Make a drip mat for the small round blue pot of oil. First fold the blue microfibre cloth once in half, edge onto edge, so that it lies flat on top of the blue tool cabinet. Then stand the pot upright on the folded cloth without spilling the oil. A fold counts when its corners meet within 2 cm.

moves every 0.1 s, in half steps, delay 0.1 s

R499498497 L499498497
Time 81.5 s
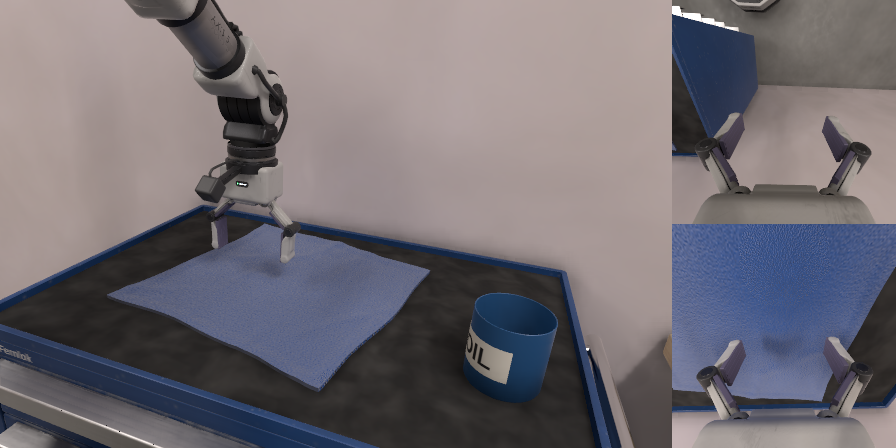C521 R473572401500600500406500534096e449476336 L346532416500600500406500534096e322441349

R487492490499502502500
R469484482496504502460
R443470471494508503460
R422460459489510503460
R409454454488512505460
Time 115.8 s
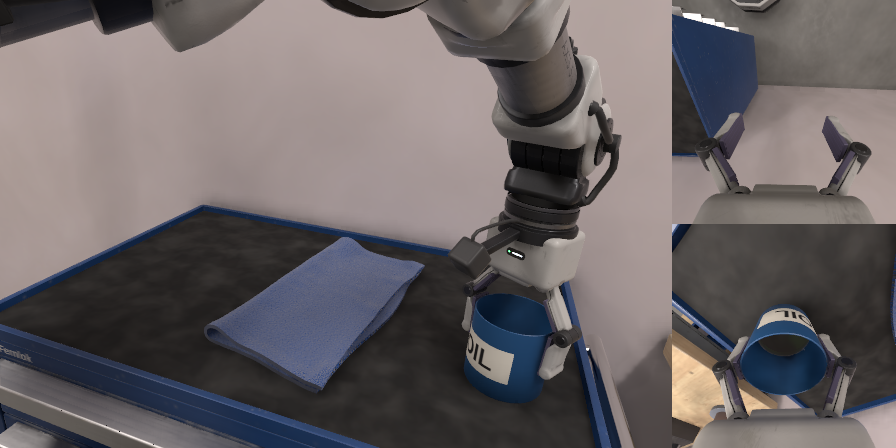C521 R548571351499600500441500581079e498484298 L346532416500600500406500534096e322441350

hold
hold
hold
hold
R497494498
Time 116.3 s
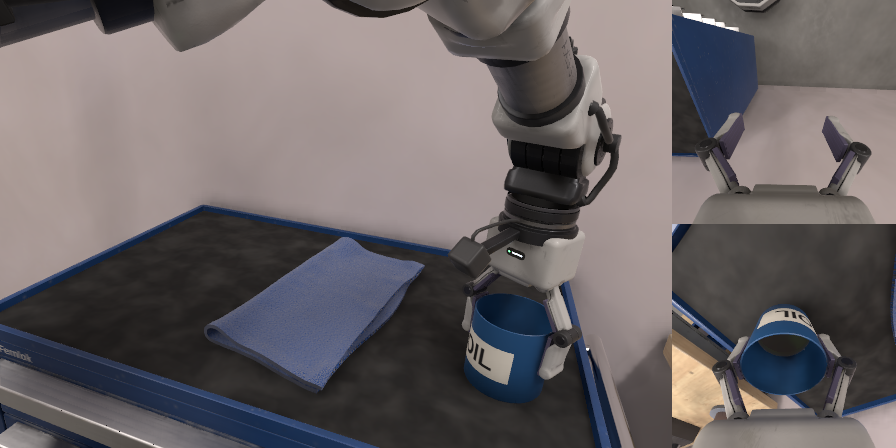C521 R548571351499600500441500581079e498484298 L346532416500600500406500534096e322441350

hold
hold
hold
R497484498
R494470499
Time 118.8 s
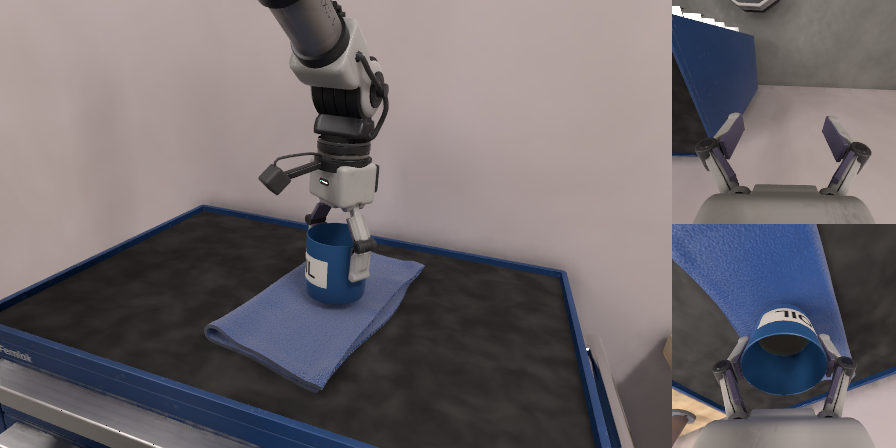C521 R502566385500600500441500581079e470473323 L346532416500600500406500534096e322441349

R497498498
hold
R498500499
R499504497
R498506496
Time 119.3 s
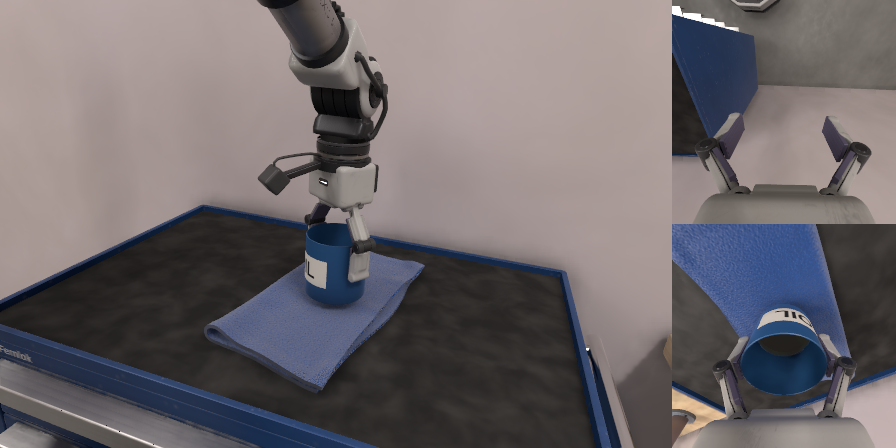C521 R502566386500600500441500581079e470474324 L346532416500600500406500534096e322441349

R498508496
R497508498
R498508499
R498508499
R497496498
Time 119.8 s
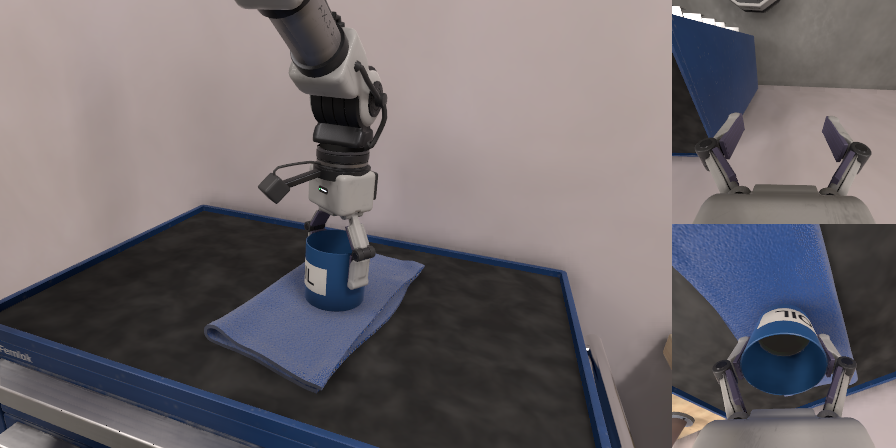C521 R502569385500600500441500581079e470475324 L346532416500600500406500534096e322441349

hold
R498498499
hold
hold
hold
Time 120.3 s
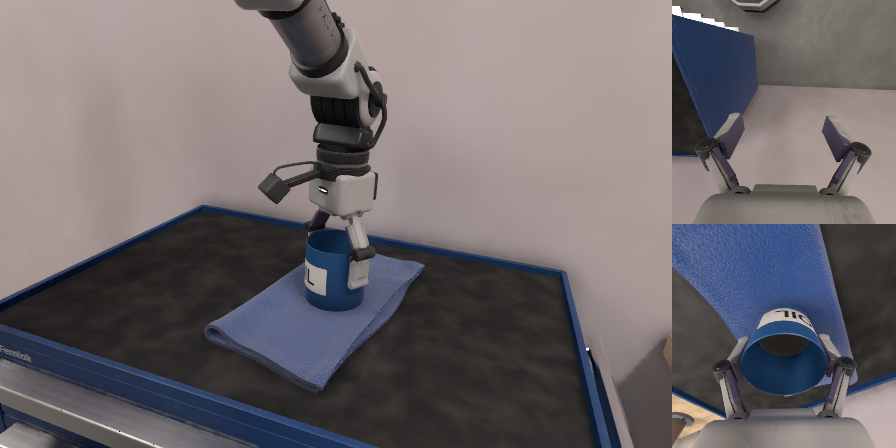C521 R502568386500600500441500581079e470475324 L346532416500600500406500534096e322441349

R498498496500500500517
hold
hold
hold
hold
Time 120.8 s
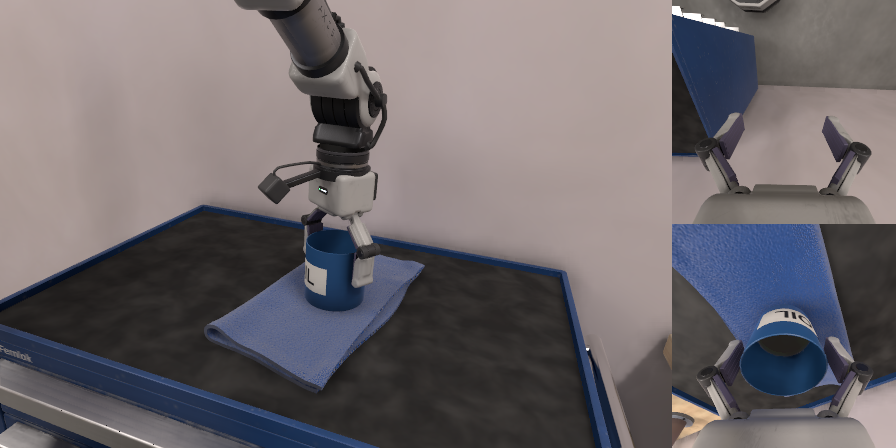C521 R502568385500600500441500581096e470475324 L346532416500600500406500534096e322441349

hold
hold
R498490499
R498476499
R499454497
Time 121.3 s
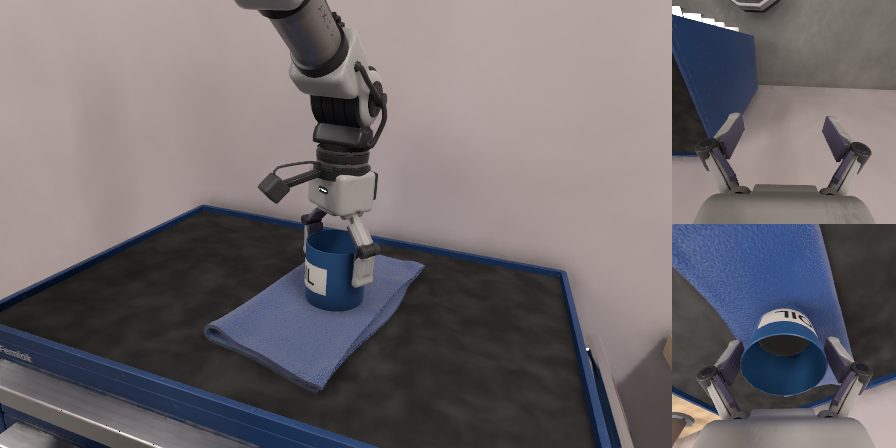C521 R502567386500600500441500581096e470474324 L346532416500600500406500534096e322441349

R498436496
R490420501
R476414509
R458420520
R440434528
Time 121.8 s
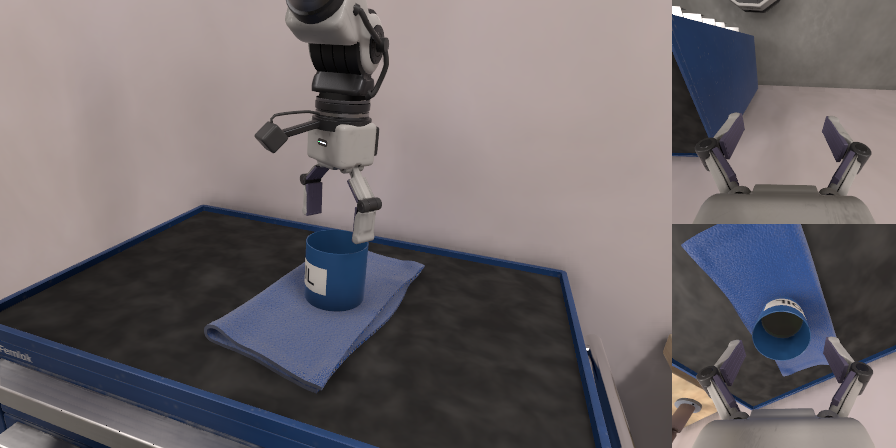C521 R500550387500600500441500581096e465465321 L346532416500600500406500534096e322441349

R436452530500500500500
R443462527
R457472519
R470480512
R483488506
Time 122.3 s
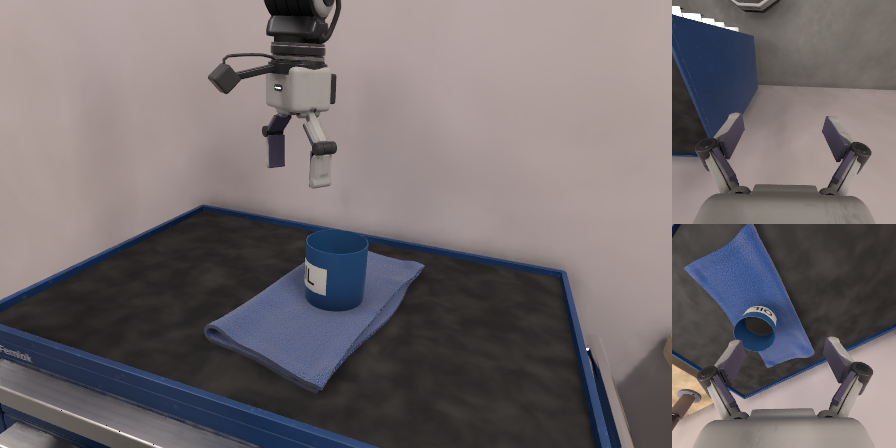C521 R486539394501600500441500581096e455462324 L346532416500600500406500534096e322441349

hold
hold
hold
hold
hold
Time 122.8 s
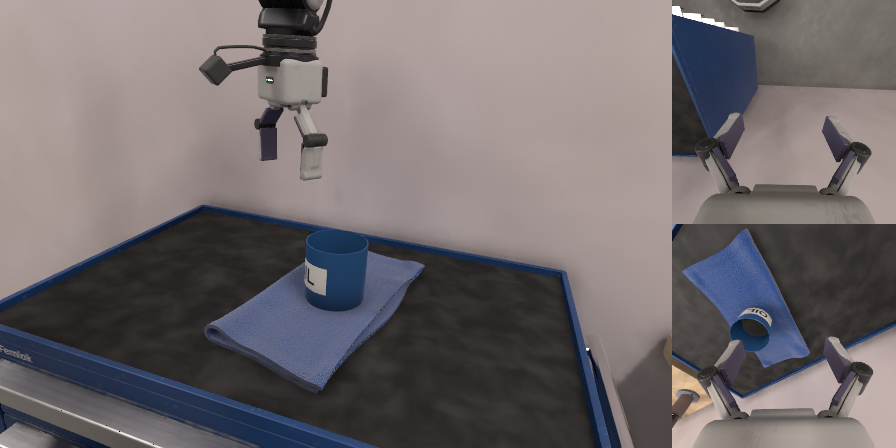C521 R485538395500600500441500581096e455462324 L346532416500600500406500534096e322441349

R499500497
hold
hold
hold
R499498497
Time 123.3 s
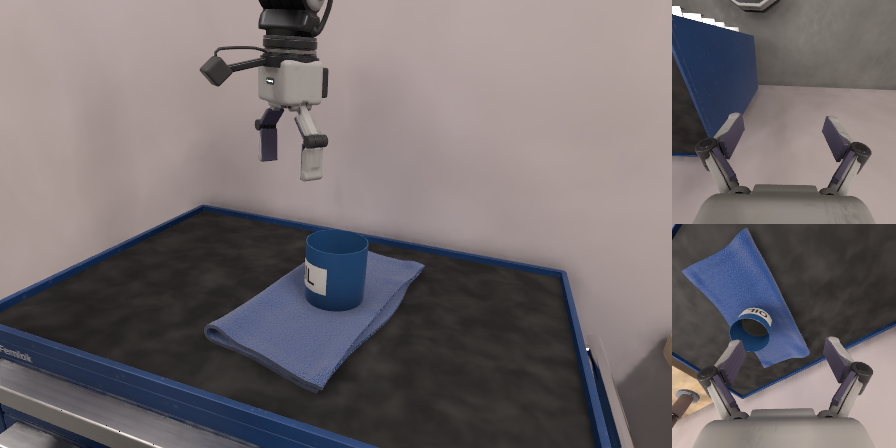C521 R485539395500600500441500581096e455462324 L346532416500600500406500534096e322441349

hold
hold
hold
hold
hold
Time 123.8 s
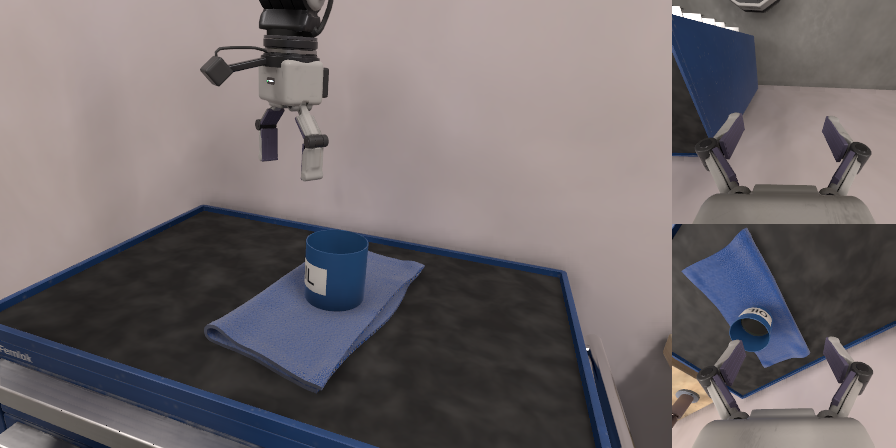C521 R485539395500600500441500581096e455462324 L346532416500600500406500534096e322441349

hold
hold
hold
hold
hold
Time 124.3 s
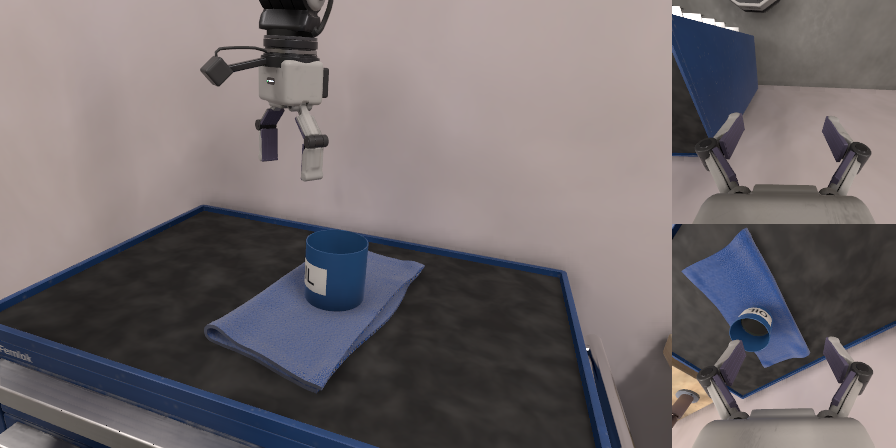C521 R485539395500600500441500581096e455462324 L346532416500600500406500534096e322441349

hold
hold
hold
hold
hold
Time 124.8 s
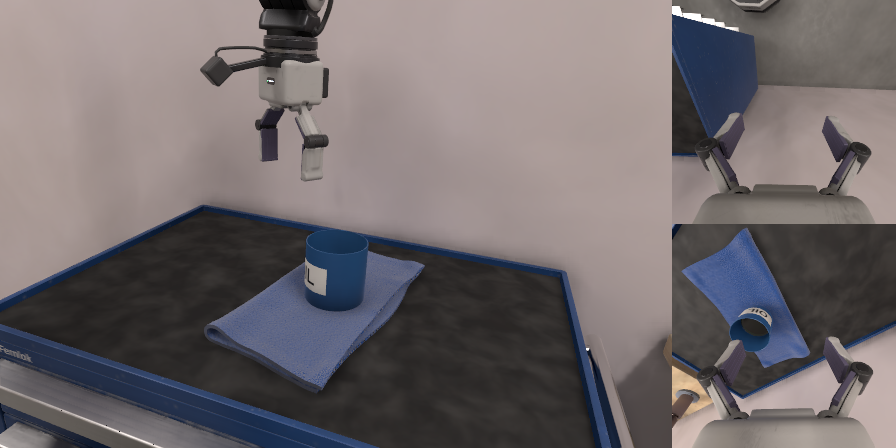C521 R485539395500600500441500581096e455462324 L346532416500600500406500534096e322441349

done
